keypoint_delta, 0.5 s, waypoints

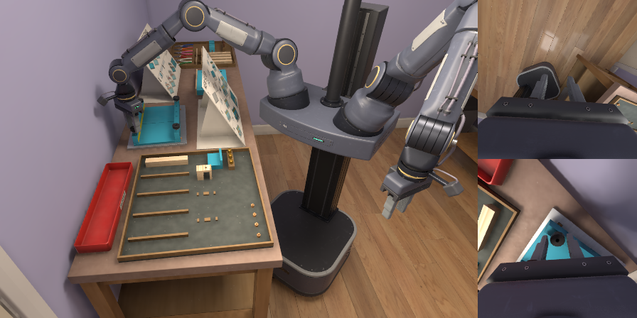R -404 632 996, 0 100 0, -78 0 63, 37. L 389 572 518, 0 100 0, -90 0 -44, 39. Base. Camera 713, 0 62 78, 100 0 0

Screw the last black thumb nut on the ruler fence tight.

R499500500511500554491501447 L500500500500500500500500500 B500500501
